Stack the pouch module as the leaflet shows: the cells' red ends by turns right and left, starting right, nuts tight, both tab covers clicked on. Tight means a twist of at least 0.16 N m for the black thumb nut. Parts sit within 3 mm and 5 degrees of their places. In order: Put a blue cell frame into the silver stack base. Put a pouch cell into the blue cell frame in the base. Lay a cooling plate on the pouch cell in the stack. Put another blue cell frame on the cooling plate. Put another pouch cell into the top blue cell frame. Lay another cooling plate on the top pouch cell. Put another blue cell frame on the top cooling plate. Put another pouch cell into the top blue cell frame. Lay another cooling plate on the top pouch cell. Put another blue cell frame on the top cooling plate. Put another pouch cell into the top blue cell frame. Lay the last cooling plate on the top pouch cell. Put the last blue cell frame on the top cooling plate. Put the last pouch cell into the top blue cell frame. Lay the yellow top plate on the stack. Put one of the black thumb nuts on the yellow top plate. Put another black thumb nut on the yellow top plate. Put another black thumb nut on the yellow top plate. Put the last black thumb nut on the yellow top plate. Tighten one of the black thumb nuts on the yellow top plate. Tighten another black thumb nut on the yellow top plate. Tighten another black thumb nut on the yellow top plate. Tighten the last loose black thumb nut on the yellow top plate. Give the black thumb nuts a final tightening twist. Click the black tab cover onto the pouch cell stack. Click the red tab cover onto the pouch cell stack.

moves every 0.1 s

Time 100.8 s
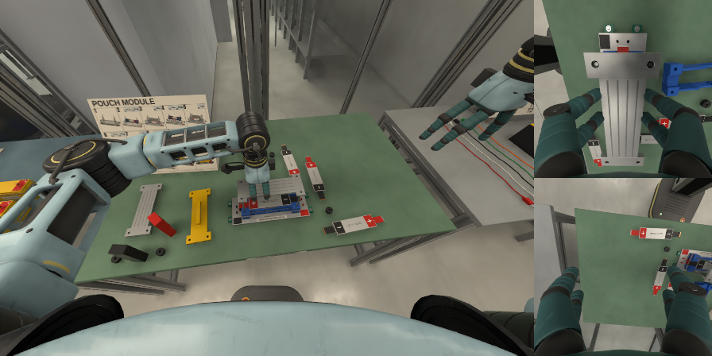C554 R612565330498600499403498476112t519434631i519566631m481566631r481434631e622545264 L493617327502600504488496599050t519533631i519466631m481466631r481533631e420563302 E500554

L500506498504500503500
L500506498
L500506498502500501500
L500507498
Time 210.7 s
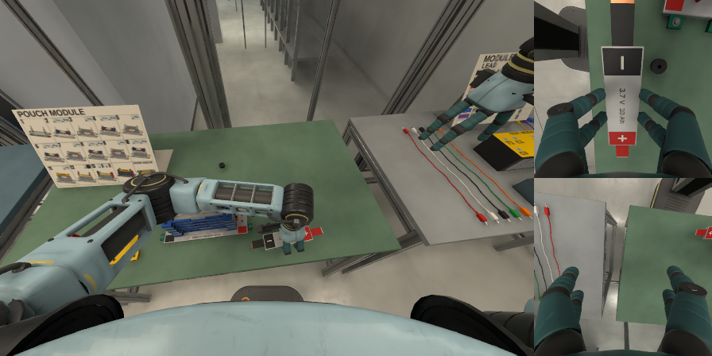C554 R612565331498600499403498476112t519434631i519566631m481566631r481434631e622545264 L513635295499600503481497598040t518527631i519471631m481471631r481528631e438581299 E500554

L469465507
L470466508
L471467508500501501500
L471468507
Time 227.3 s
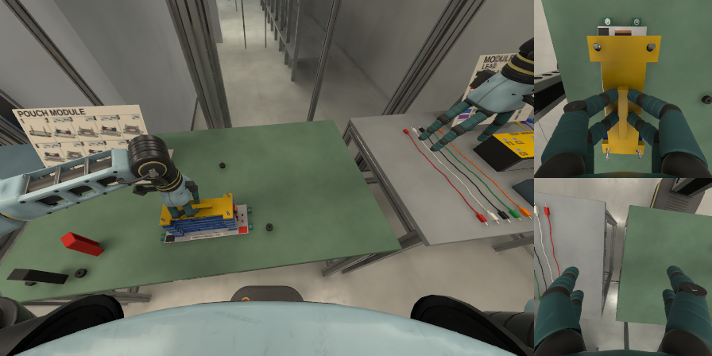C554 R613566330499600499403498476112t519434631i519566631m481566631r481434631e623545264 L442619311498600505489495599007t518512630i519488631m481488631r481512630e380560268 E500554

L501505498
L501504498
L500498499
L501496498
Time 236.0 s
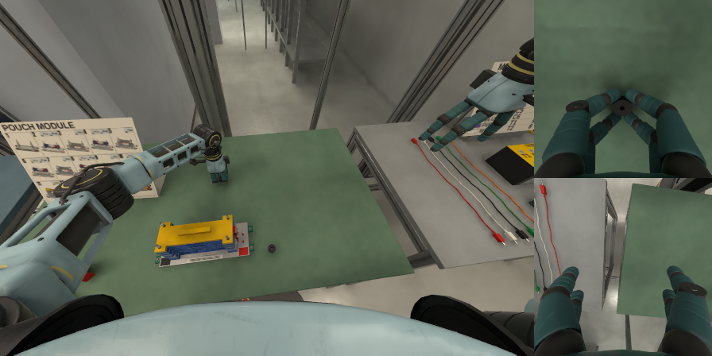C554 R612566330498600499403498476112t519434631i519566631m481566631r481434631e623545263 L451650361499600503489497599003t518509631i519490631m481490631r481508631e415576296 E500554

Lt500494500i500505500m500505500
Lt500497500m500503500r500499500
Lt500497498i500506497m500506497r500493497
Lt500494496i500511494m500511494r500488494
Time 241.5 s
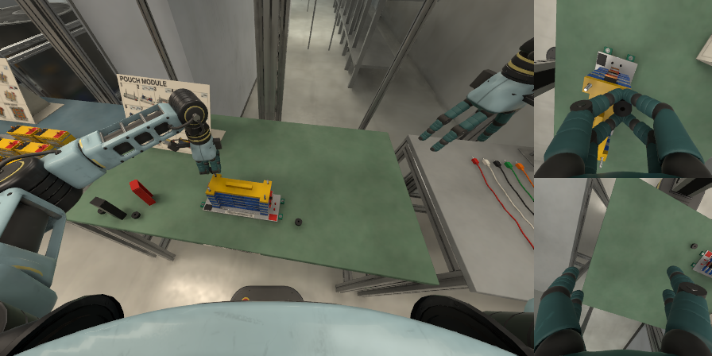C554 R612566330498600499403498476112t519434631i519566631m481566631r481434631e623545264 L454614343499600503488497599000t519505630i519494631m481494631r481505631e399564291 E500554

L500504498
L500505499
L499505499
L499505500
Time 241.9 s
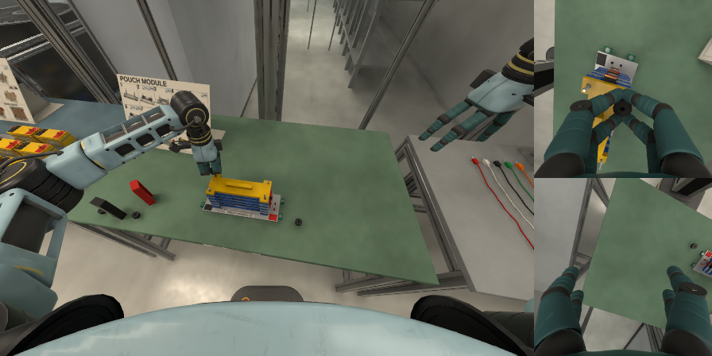C554 R612566330498600499403498476112t519434631i519566631m481566631r481434631e623545264 L454615343499600502488497599000t519505630i519494631m481494631r481505631e400564291 E500554

L499505499
L499505499
L499506499
L499500499i500515492m500514493r500486492
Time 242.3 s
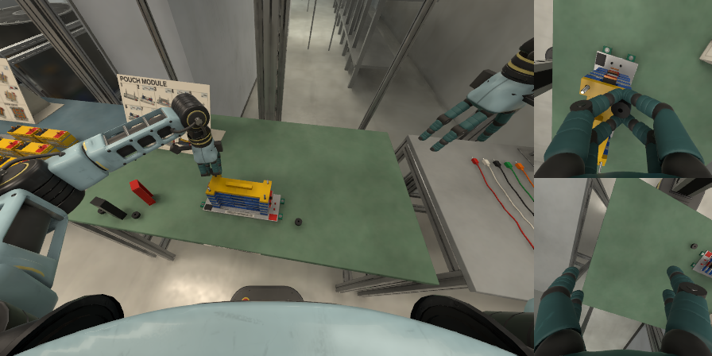C554 R612566330498600499403498476112t519434631i519566631m481566631r481434631e623545264 L454616344499600503488497599000t519505630i519494631m481495630r481503630e400565291 E500554

Lt500491496m500513494r500486493
L499497499i500512494m500513493
hold
hold
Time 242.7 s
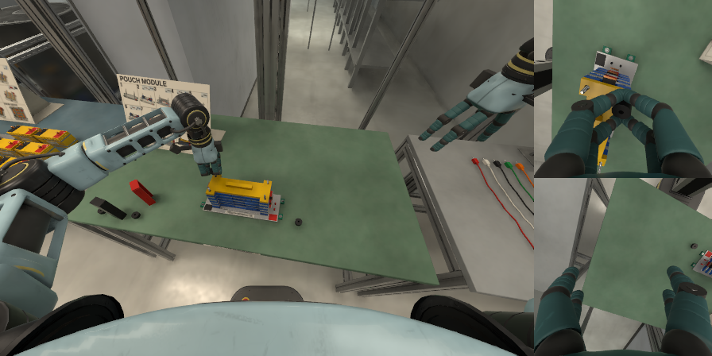C554 R612566330498600499403498476112t519434631i519566631m481566631r481434631e623545263 L454616343499600502488497599000t519504630i519497630m481495630r481502630e400565291 E500554

Lm500514493
Lt500493497i500511495m500512495r500488494
L499501500t500494497i500509495m500511495r500489494
L499503500t500495498i500507497m500510496r500490495
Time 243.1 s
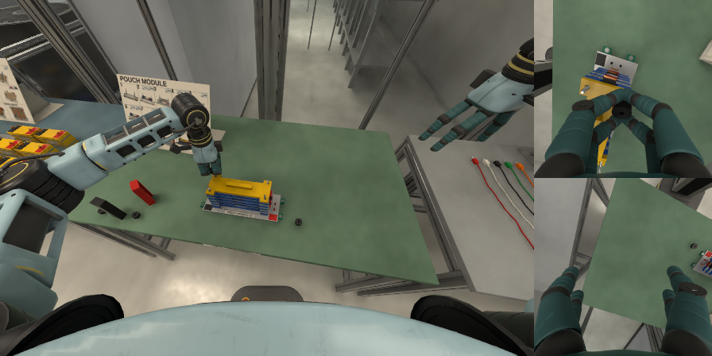C554 R612566330498600499403498476112t519434631i519566631m481566631r481434631e623545264 L454616344499600503488497599000t519505631i519496630m481495631r481503631e400565291 E500554

L499505500t500494498i500507497m500508497r500492496
L498506499t500493497i500509496m500510496r500490495
L498507499t500491496i500511495m500512494r500488494
L498507499i500512494m500513493r500486493
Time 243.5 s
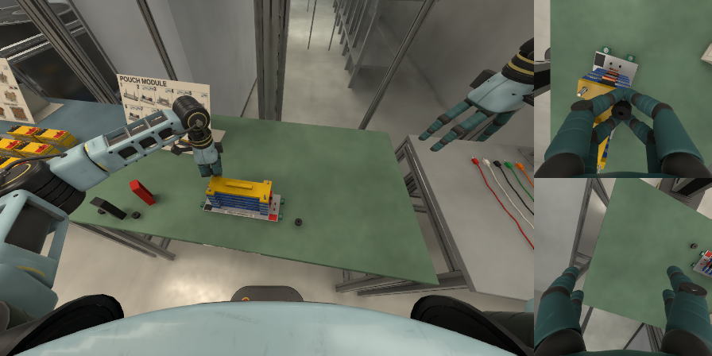C554 R612566330498600499403498476112t519434631i519566631m481566631r481434631e623545264 L454618344499600502488497599000t519506631i519494631m481494631r481505632e400565291 E500554

L499505499t500489495i500514493m500515492r500484492
Lt500488494i500516491m500517491r500483490
Lr500482490
hold
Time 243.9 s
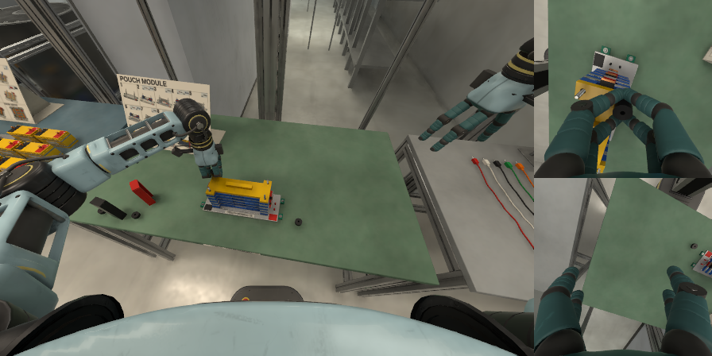C554 R612566330498600499403498476112t519434631i519566631m481566631r481434631e623545264 L454619344499600502488497599000t519505631i519495631m481494631r481505631e400566290 E500554

Li500517491m500517491
hold
Li500516492r500483491
Lt500495497i500508496m500509495r500491495
Lt500505499i500496499m500497499r500504498
Lt500510500i500490500m500490500r500511499
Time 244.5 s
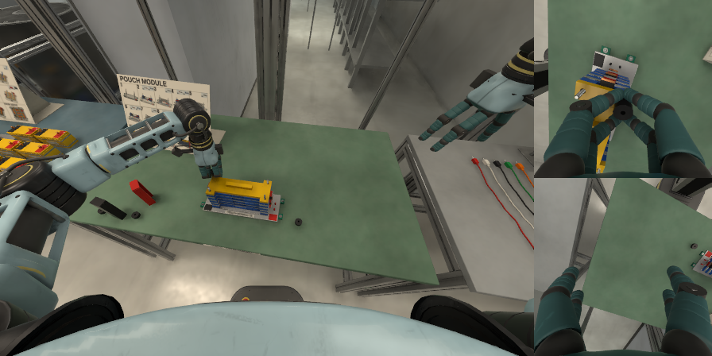C554 R612566330498600499403498476112t519434631i519566631m481566631r481434631e623545264 L454619344499600503488497599000t519508631i519493630m481493631r481507631e400566290 E500554

Lt500509500i500490501r500510500
hold
hold
hold
L499496499i500499500
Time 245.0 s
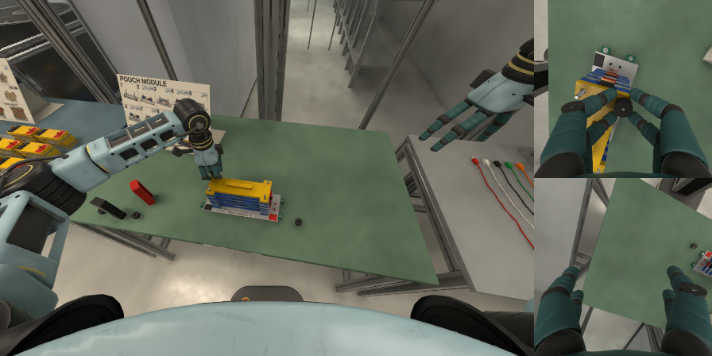C554 R612566330498600499403498476112t519434631i519566631m481566631r481434631e623545264 L454619344499600503488497599015t519516631i519484631m481484631r481516631e400566290 E500554

L501486499
L505477497t500503500i500497500m500497500r500503500
L514474493
L523478489r500503500
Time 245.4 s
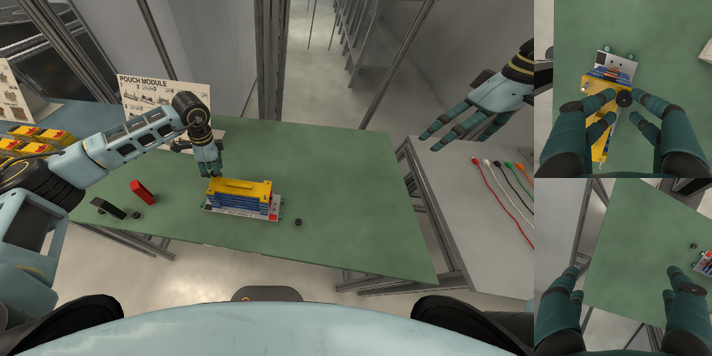C554 R612566330498600499403498476112t519434631i519566631m481566631r481434631e623545264 L456614343499600503488497599019t519518631i519482631m481482631r481517631e400564291 E500554

L531485486
L535492484
L536497483
L535498483
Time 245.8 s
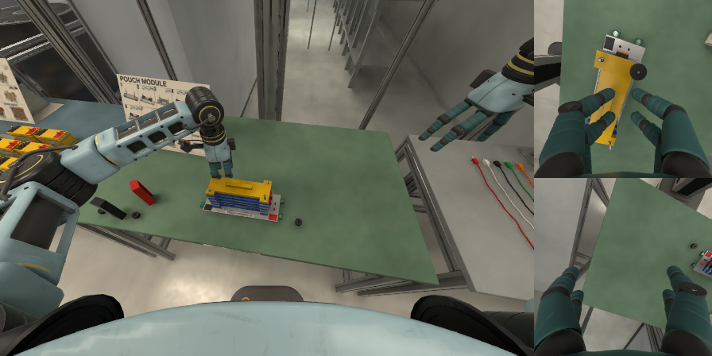C554 R612566330498600499403498476112t519434631i519566631m481566631r481434631e623545264 L467610339499600503488497599021t519519631i519481631m481481631r481519631e405564295 E500554

L535499483
L536499482
L537500482
L537501482
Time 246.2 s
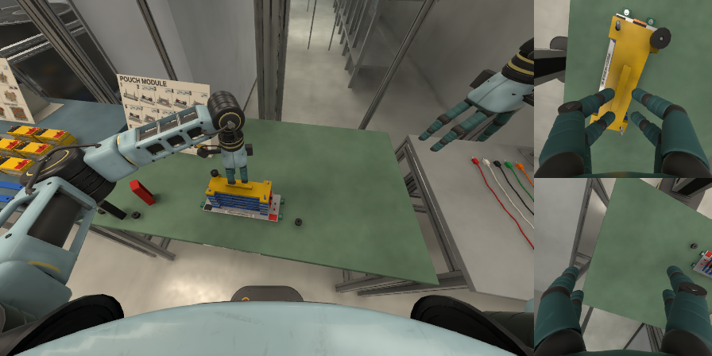C554 R612566330498600499403498476112t519434631i519566631m481566631r481434631e623545264 L479610333499600503488497599021t519519631i519481631m481481631r481519631e412565298 E500554

L536501483
L536500483
L536500483
L537499483
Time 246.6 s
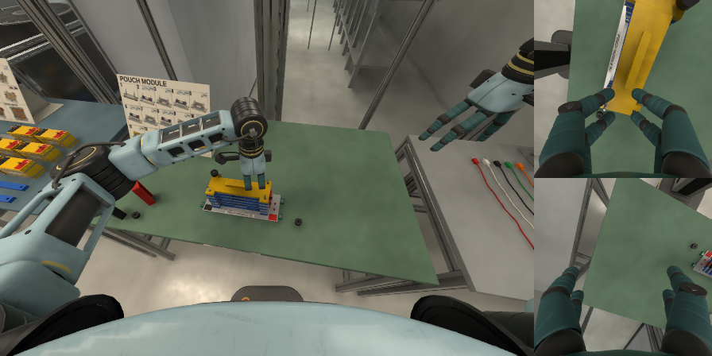C554 R612566330498600499403498476112t519434631i519566631m481566631r481434631e622545264 L491610328499600503488497599021t519519631i519481631m481481631r481519631e421566302 E500554

L537499483
L537500484
L537504484
L535509484
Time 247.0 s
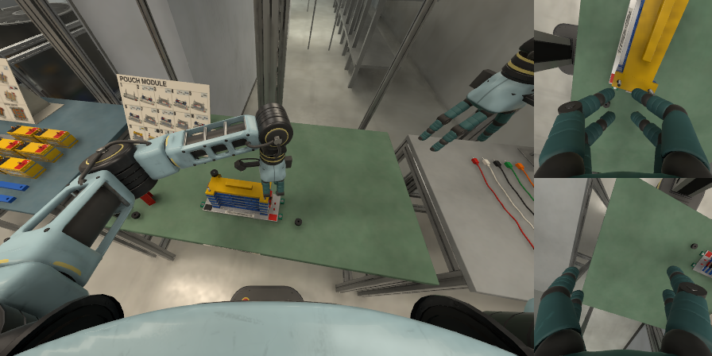C554 R612566330498600499403498476112t519434631i519566631m481566631r481434631e622545264 L503611323499600502488497599021t519519631i519481631m481481631r481519631e431566304 E500554

L532514484
L529518484
L527524484
L526530484
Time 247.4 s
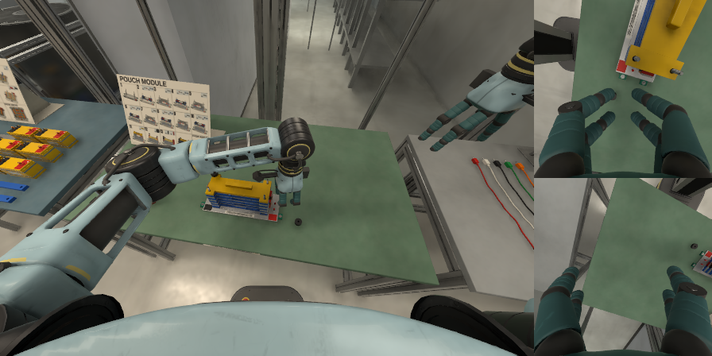C554 R612566330498600499403498476112t519434631i519566631m481566631r481434631e622545264 L514617318498600502488498599021t519519631i519481631m481481631r481519631e440569304 E500554

L525534485
L524536486
L522536487
L520536488
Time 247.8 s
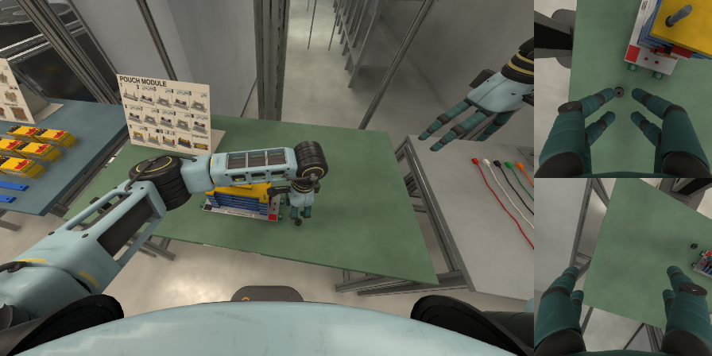C554 R612566330498600499403498476112t519434631i519566631m481566631r481434631e622545264 L522628314498600502488498599021t519519631i519481631m481481631r481519631e448574302 E500554

L517536491
L513532493
L507521496
hold
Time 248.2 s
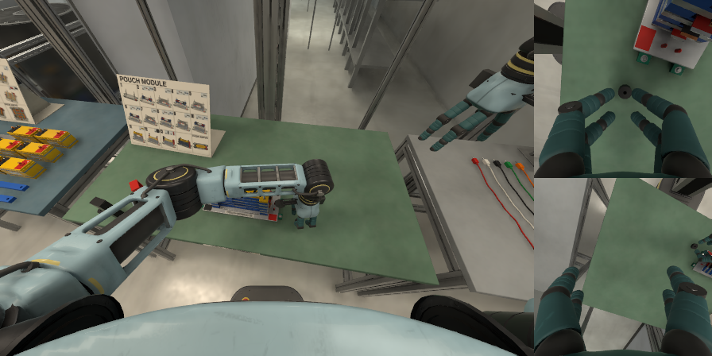C554 R612566330498600499403498476112t519434631i519566631m481566631r481434631e622545264 L527639312498600502488498599021t519519631i519481631m481481631r481519631e453578299 E500554

L500503499
hold
hold
L498507501
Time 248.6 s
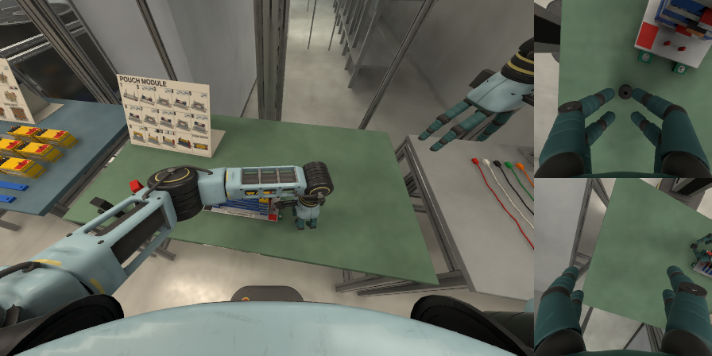C554 R612566330498600499403498476112t519434631i519566631m481566631r481434631e622545264 L527640312499600502488497599021t519519631i519481631m481481631r481519631e453578299 E500554

L498514502
L498522501
L498525500
L498522500
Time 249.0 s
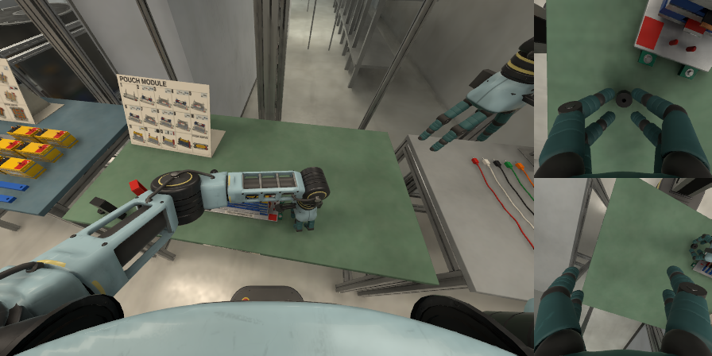C554 R612566330498600499403498476112t519434631i519566631m481566631r481434631e622545264 L527647312499600502488498599021t519519631i519481631m481481631r481519631e454580298 E500554

L498517500
L498511500
hold
hold
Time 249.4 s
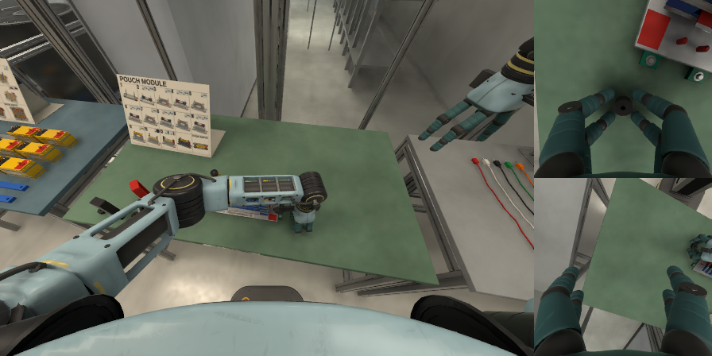C554 R612566330498600499403498476112t519434631i519566631m481566631r481434631e622545264 L527650313499600502488497599021t519519631i519481631m481481631r481519631e454582297 E500554

Lt500495500i500506500m500505500r500495500
hold
Lt500495500i500506500m500505500r500495500
Lt500495500i500506500m500505500r500495500
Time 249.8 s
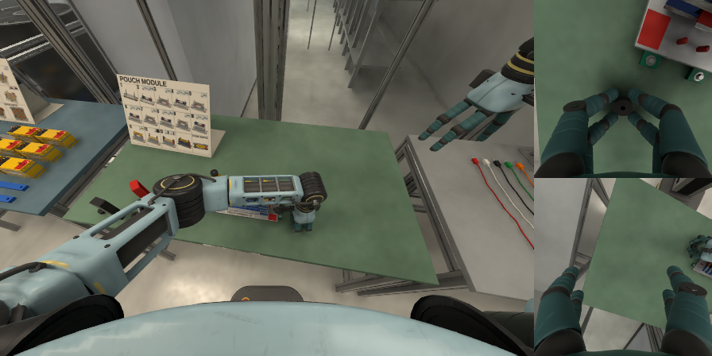C554 R612566330498600499403498476112t519434631i519566631m481566631r481434631e622545264 L527651313499600503488497599010t519513631i519487631m481486631r481514631e454582297 E500554

Lt500495500i500506500m500505500r500495500
Lt500495500i500506500m500505500r500495500
Lt500495500i500506500m500505500r500495500
Lt500495500m500505500r500495500
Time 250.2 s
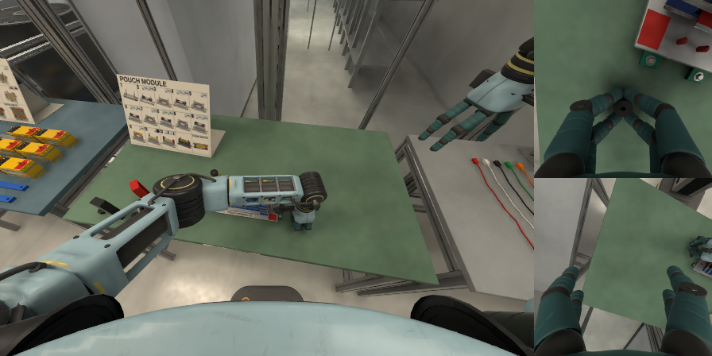C554 R612566330498600499403498476112t519434631i519566631m481566631r481434631e622545264 L527650313499600502488497599000t519508631i519493632m481492631r481509631e454582297 E500554

Lm500505500r500495500
Lt500495498i500509496m500507497r500493497
Lt500492496i500515493m500512494r500487494
Lt500489494i500519490m500517491r500483491
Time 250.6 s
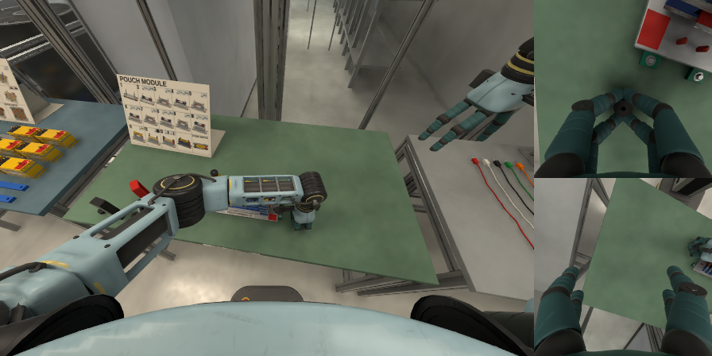C554 R612566331498600499403498476112t519434631i519566631m481566631r481434631e622545264 L527650313499600502488497599000t519506631i519494632m481494631r481506631e454582297 E500554

Lt500488494i500519490m500517491r500483491
hold
hold
L500491499
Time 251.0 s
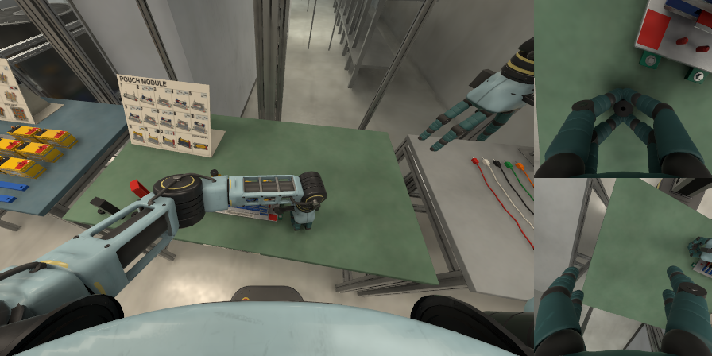C554 R612566330498600499403498476112t519434631i519566631m481566631r481434631e622545264 L527650313499600502488497599000t519505631i519495632m481495631r481506631e454582297 E500554

L499480499
L497466499
L493456500
L487455501
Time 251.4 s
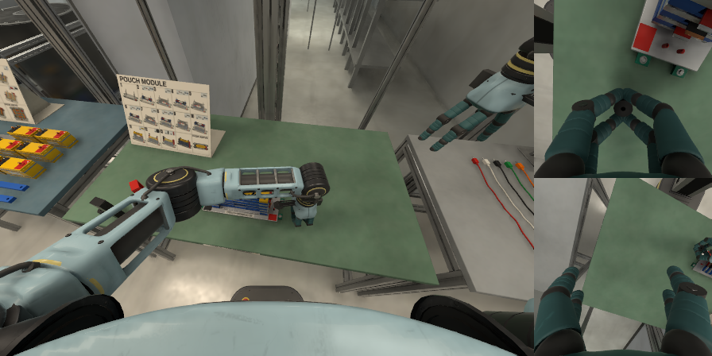C554 R612566330498600499403498476112t519434631i519566631m481566631r481434631e622545264 L526640313499600503488497599000t519505631i519495632m481495631r481506631e452578299 E500554

L483458502
L478462504
L475463505
L475465505
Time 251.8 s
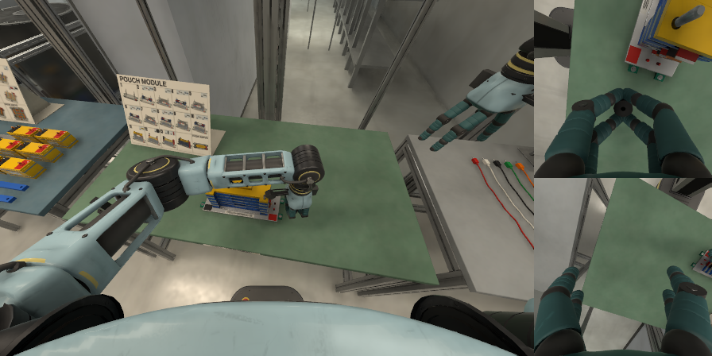C554 R612566330498600499403498476112t519434631i519566631m481566631r481434631e622545264 L519627314499600503488497599000t519505631i519495632m481495631r481506631e445574302 E500554

L476466505
L475467504499501501500
L474467504
L470471504
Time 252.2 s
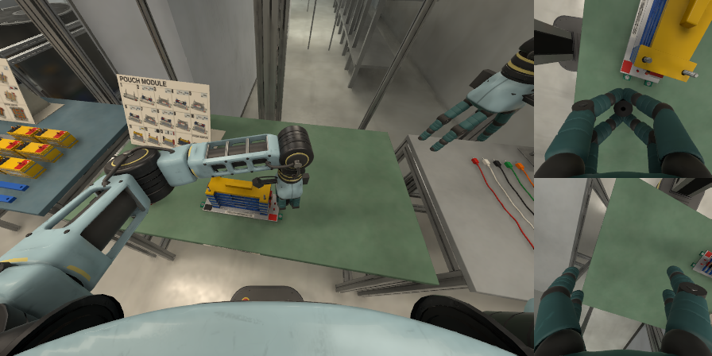C554 R612566330498600499403498476112t519434631i519566631m481566631r481434631e622545264 L511616316499600503489497599000t519505631i519495632m481495631r481506631e438569304 E500554

L467476505
L465484507
L464491507
L462495507
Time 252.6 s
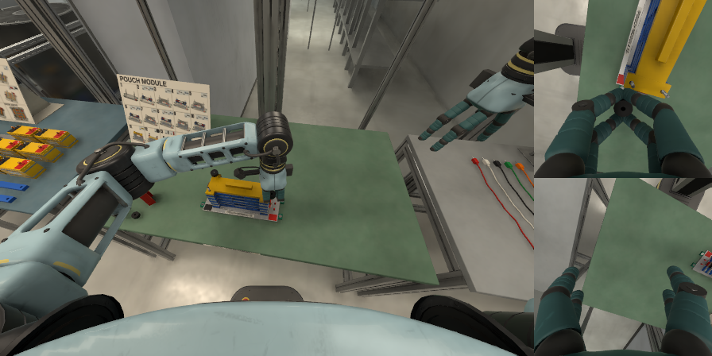C554 R612566330498600499403498476112t519434631i519566631m481566631r481434631e622545264 L501611319499600503489497599000t519505631i519495632m481495631r481506631e429567303 E500554

L462497507
L461498507
L462499507500501500500
L462500507
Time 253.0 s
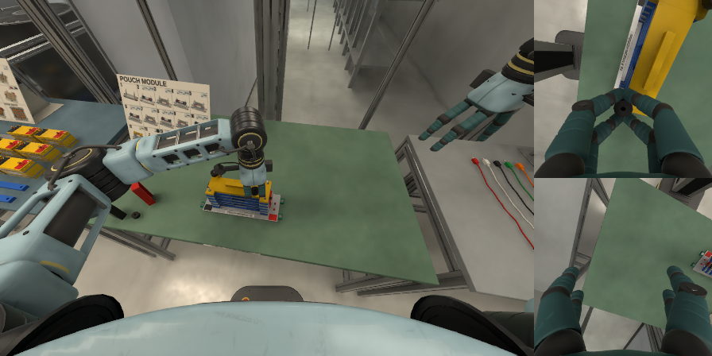C554 R612566330498600499403498476112t519434631i519566631m481566631r481434631e622545264 L488611321499600502490497599000t519505631i519495632m481495631r481506631e418566300 E500554

L461500507
L460499507
L459499507
L459499507
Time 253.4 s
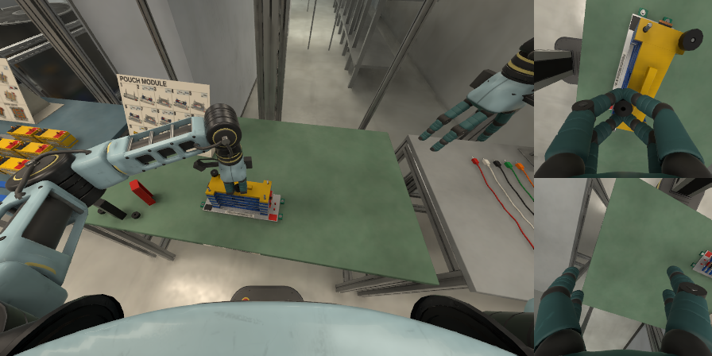C554 R612566330498600499403498476112t519434631i519566631m481566631r481434631e623545264 L476611324500600503490497599000t519505631i519495632m481495631r481506631e408565296 E500554

L459499506
L459499507
L459500507
L460500507
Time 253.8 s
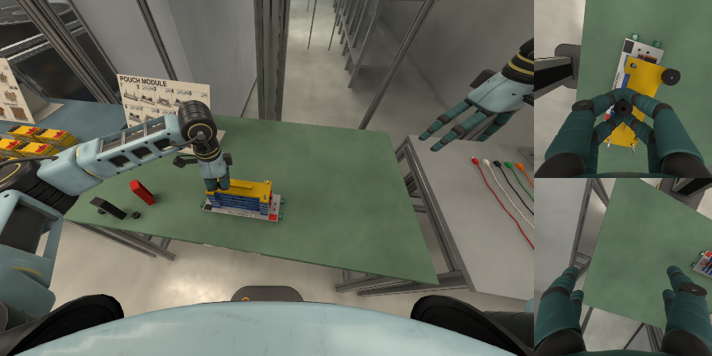C554 R612566330498600499403498476112t519434631i519566631m481566631r481434631e623545264 L463611327500600502490498599000t519505631i519495632m481495631r481506631e398564290 E500554

L461501506
L466504505
L473508504
L483508502
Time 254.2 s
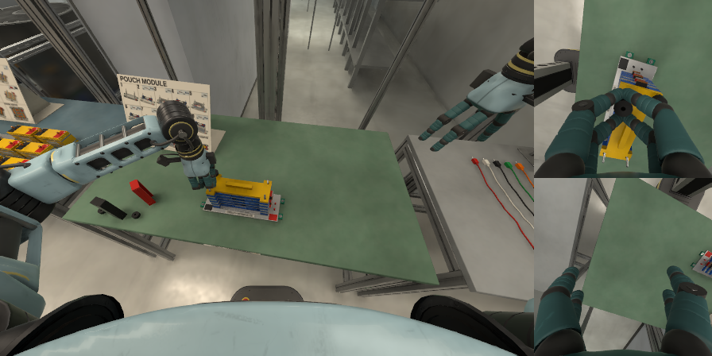C554 R612566330498600499403498476112t519434631i519566631m481566631r481434631e623545264 L452612329500600502490498599000t519505631i519495632m481495631r481506631e392563284 E500554

hold
hold
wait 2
L500500499
L500502500
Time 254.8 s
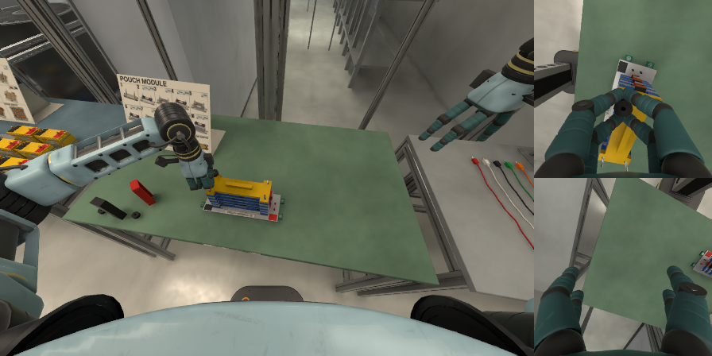C554 R612566330498600499403498476112t519434631i519566631m481566631r481434631e623545264 L451613329499600502490498599000t519505631i519495632m481495631r481506631e391563283 E500554

L500503500
L500505500
L500505499
L500506499
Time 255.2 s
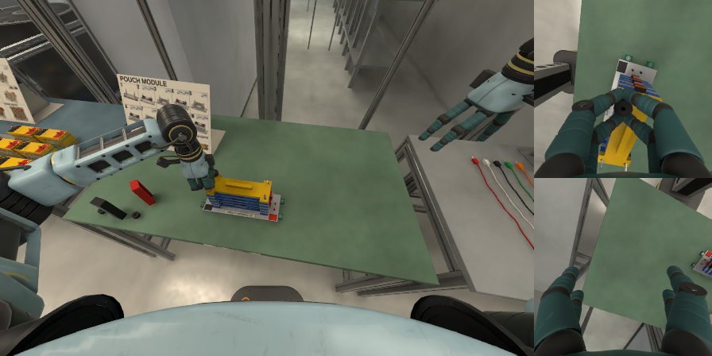C554 R612566330498600499403498476112t519434631i519566631m481566631r481434631e623545264 L451615329499600502490498599000t519505631i519495632m481495631r481506631e391564283 E500554

L500506499
L500506499
L500506499
L500507500
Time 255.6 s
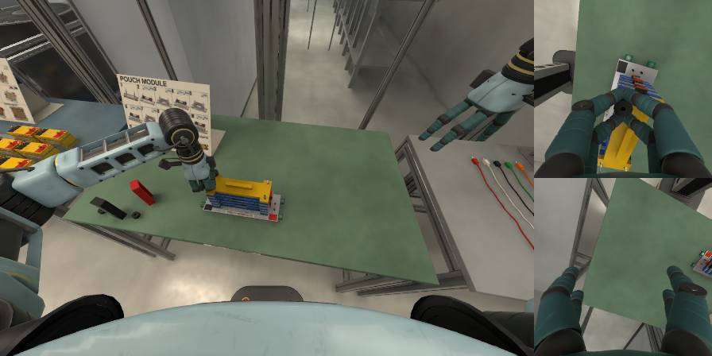C554 R612566330498600499403498476112t519434631i519566631m481566631r481434631e623545264 L452617329499600502490498599000t519505631i519495632m481495631r481506631e391564283 E500554

L500507500
L500507499
L499505499
L499503499t499492496i500514493m500512494r500488494
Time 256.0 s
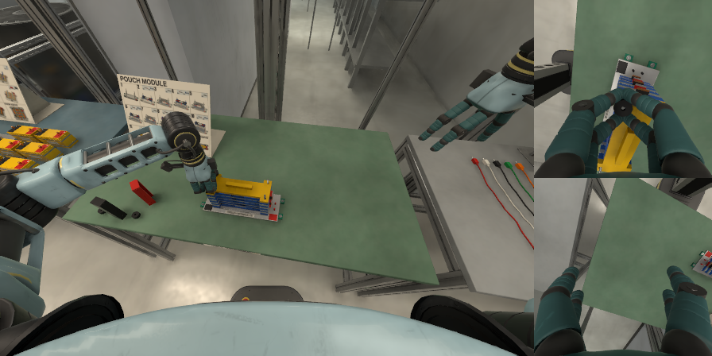C554 R612566331498600499403498476112t519434631i519566631m481566631r481434631e623545264 L452619329499600502490498599000t519505631i519495632m481495631r481506631e392565283 E500554

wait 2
Lt500494497i500512494m500510495r500490495
Lt500500499i500503497m500502498r500498498
Lt500508500i500493499m500493500r500507500
Lt500510500i500490499m500490500r500510500
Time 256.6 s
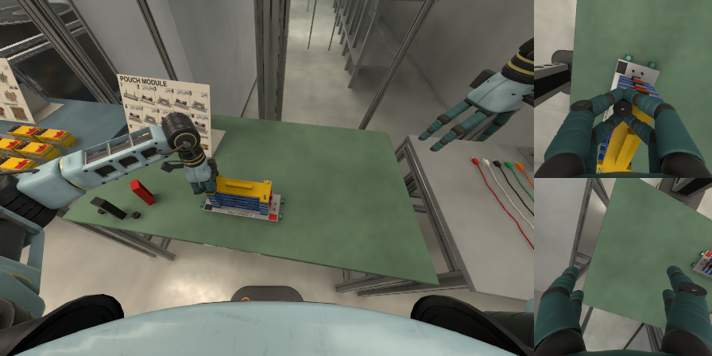C554 R612566331498600499403498476112t519434631i519566631m481566631r481434631e623545264 L452619329499600502490498599000t519508630i519493631m481493630r481508631e392565283 E500554

hold
Li500494501
hold
hold
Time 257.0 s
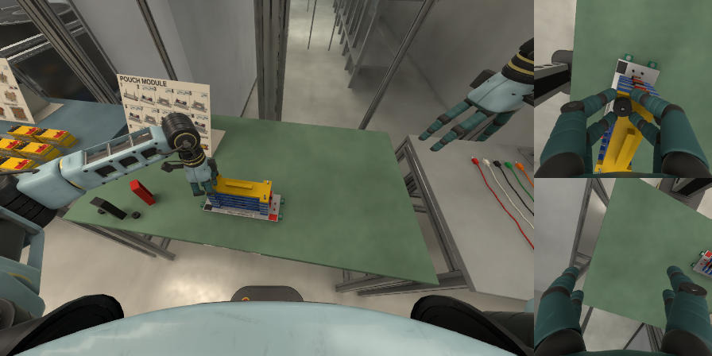C554 R612566330498600499403498476112t519434631i519566631m481566631r481434631e623545264 L452619329499600502490498599015t519516631i519484631m481484631r481516631e392565283 E500554

L499494499
L498482498
L493474498t500503500i500497499m500497500r500503500
L484473498
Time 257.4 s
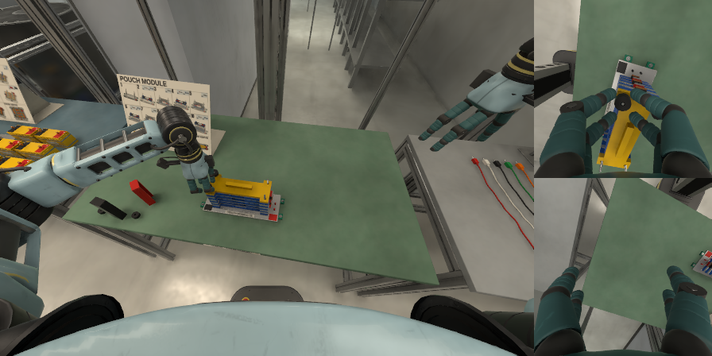C554 R612566330498600499403498476112t519434631i519566631m481566631r481434631e623545264 L451614329499600503490497599018t519518631i519483631m481483631r481517631e391564283 E500554

L474480498500501500500i500497500m500497500
L464489498
L459496498
L456500497
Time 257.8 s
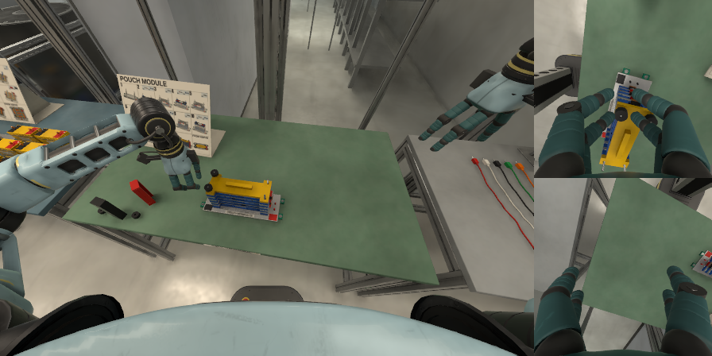C554 R612566330498600499403498476112t519434631i519566631m481566631r481434631e623545264 L440610329499600503491497600022t519519631i519481631m481481631r481519631e386561277 E500554

L456502497
L457503497
L458503497
L459502495
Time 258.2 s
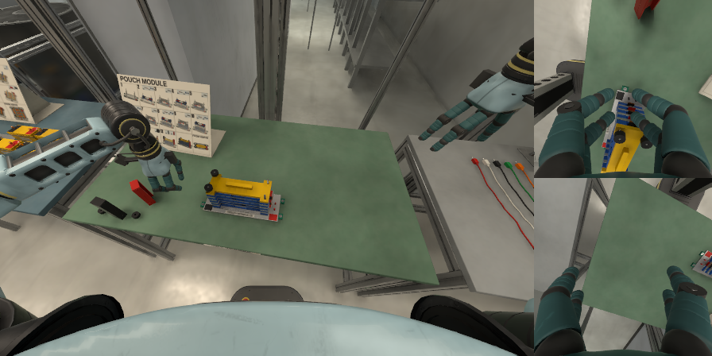C554 R612566331498600499403498476112t519434631i519566631m481566631r481434631e623545264 L426611328500600502491497600022t519519631i519481631m481481631r481519631e380558269 E500554

L459502494
L458502494
L456503495
L454503496
